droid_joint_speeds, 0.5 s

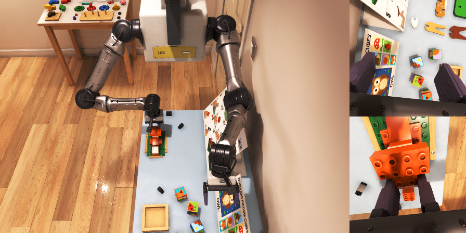R joints 38 37 -82 128 43 -95 85, 287 -110 90, 0 0 -100, 1 -100 0, 30. L joints 68 9 -40 50 28 -74 23, 794 162 306, 57 0 -82, 0 -100 0, 94. Torso joints 395. Base. Camera 1211 20 1285, -64 -2 -77, 0 100 -2

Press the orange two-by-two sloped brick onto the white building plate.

[0.00, 0.00, 0.00, 0.00, 0.01, 0.00, 0.00, 0.53, 0.00, 0.00, 0.00, 0.00, 0.00, 0.00, 0.00, 0.00, 0.001, 0.000, 0.000, 0.000]
